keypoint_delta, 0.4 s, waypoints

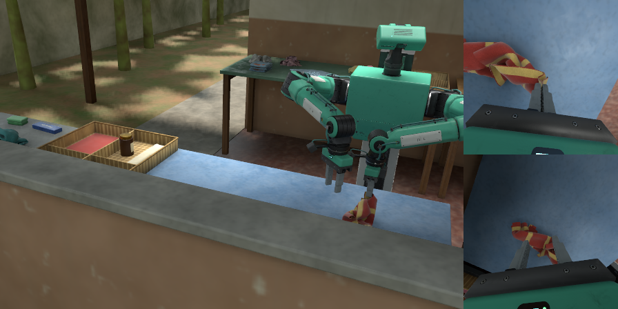R 354 697 1308, 0 100 0, -36 0 93, 45. L 532 804 1455, 0 100 1, 43 0 90, 2. Base. Camera 903, 1 41 91, 100 -2 0

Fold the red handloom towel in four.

R500500500501500499501500499 L500500500503500504499500496 B500583504
